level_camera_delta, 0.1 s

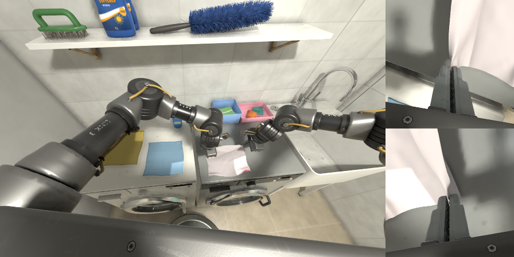R 294 611 390, -14 96 26, -3 -26 96, 3. L 88 611 360, 9 96 28, 15 26 -95, 3. Base. Head 5 50. Camera 1007, 0 77 64, 100 0 0

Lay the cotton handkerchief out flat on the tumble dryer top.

R498500514497500499501 L497500514497500500502 B500500500
